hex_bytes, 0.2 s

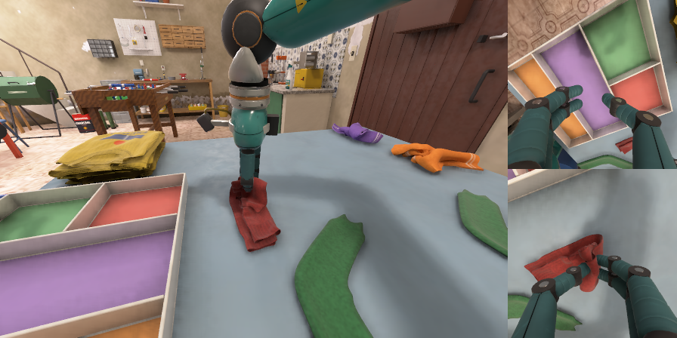R -10 192 300, -3 100 9, 3 -8 100, 5, tips 0 -11 143, 12 11 146, -12 11 146. L -311 100 151, 0 100 0, 27 0 96, 27, tips 0 23 146, 12 -22 147, -12 -22 147. Base. Head -14 29. Camera 243, 0 48 88, 100 0 0

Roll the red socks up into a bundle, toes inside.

7EB76D7F277081A73AFFF800800800800800800800800800800800800800800800C83800800800800800800800800800800800800800800
